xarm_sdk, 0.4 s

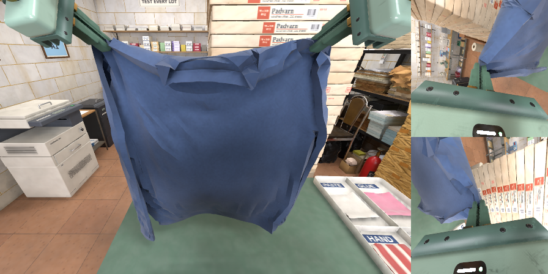R 488 -211 1518, 83 21 -52, 53 0 85, 3. L 493 197 1519, 83 -21 -52, -53 0 -85, 3. Base. Head 0 27. Camera 129 0 1503, 89 0 -46, 0 -100 0
right.set_servo_cartesian([488.0, -210.8, 1517.5, 121.6, -6.2, 100.2])
right.set_gripper_position(27)
left.set_servo_cartesian([493.0, 196.6, 1518.9, -121.6, -6.5, -100.1])
left.set_gripper_position(25)
base.move(0.0, 0.0, 0.0)
head.move(0.1, 27.1)

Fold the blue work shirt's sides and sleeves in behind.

right.set_servo_cartesian([517.1, -213.7, 1553.5, 115.6, -5.2, 100.8])
right.set_gripper_position(15)
left.set_servo_cartesian([520.4, 197.6, 1555.9, -115.5, -5.4, -100.9])
left.set_gripper_position(11)
base.move(0.0, 0.2, 0.0)
